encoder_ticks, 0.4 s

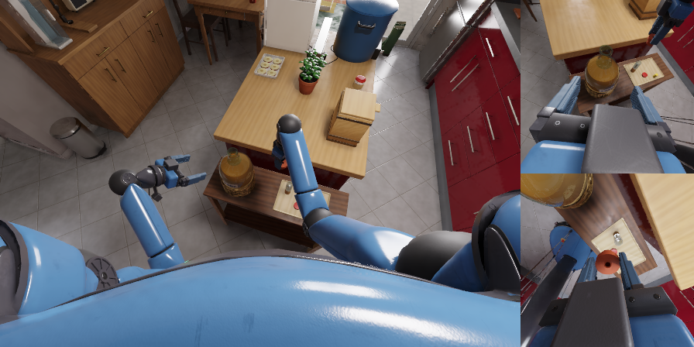R joints -13 19 94 0 -112 -31, 527 -114 1041, 0 0 -100, 69 -72 0, 43. L joints 28 -5 121 54 -96 -62, 470 223 1124, 53 -63 -57, -77 -64 0, 94. Torso joints 845. Camera 95 -3 1752, 47 -2 -88, -4 -100 0
1902,2259,3117,2048,770,1694,43,2372,1996,3423,2660,955,1341,94,845

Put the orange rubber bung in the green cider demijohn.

1819,2347,3046,2047,753,1777,33,2372,1996,3423,2660,955,1341,94,845
